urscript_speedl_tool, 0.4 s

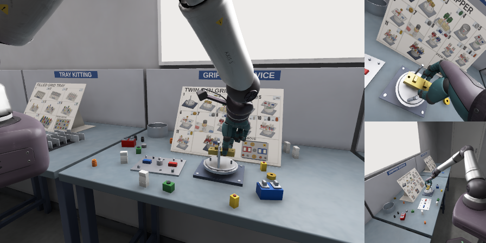R 142 226 578, -13 99 4, 35 1 94, 26, tips 15 25 124, 24 66 126, 6 66 125, -10 42 56, -22 41 51. Base. Camera 311, 0 23 97, 100 -1 0

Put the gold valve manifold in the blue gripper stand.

speedl(in_tool([0.001, 0.000, 0.005, 0.00, 0.00, 0.00]), a=5)
rq_move(224)
set_thumb([0.000, 0.000, 0.000])
set_index([0.000, 0.000, 0.000])
set_middle([0.000, 0.000, 0.000])
set_ring([0.000, 0.000, 0.000])
set_little([0.000, 0.000, 0.000])
set_base([0.000, 0.000, 0.000])
